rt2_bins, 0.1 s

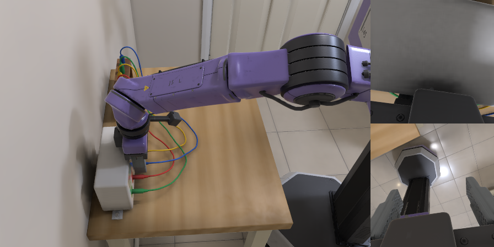R 360 -224 371, 0 0 -100, 0 -100 0, 94. L 644 302 42, 0 0 -100, 23 -97 0, 28. Base. Camera 458 742 693, 11 -66 -74, -99 -17 0

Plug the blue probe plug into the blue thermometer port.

0 128 128 128 128 128 128 0 120 126 140 128 128 128 178 128 128 128
